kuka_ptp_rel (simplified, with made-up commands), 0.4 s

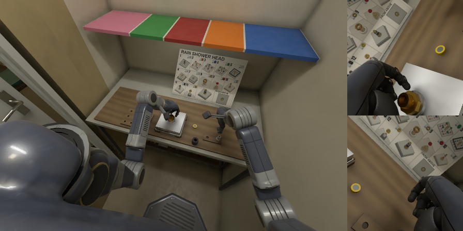R joints 9 32 -43 95 8 -84 23, 521 -29 143, 0 -1 -100, 97 25 0, 32, tips 16 14 108, 16 79 109, 6 44 74, -10 40 66, -21 39 60. L joints 12 19 1 92 24 -82 -40, 517 217 81, 0 0 -100, -87 49 0, 26, tips 7 -18 125, 22 -74 126, 7 -44 74, -10 -41 66, -21 -40 59. Torso joints 656. Camera 102 29 689, 56 24 -79, 39 -92 0

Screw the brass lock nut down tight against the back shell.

R: GRIP(32.1)
L: GRIP(4.9)
L: SET_thumb({thumb_x 1.1, thumb_y -14.0, thumb_z -1.6})
L: SET_index({index_x 0.3, index_y 14.6, index_z -1.7})
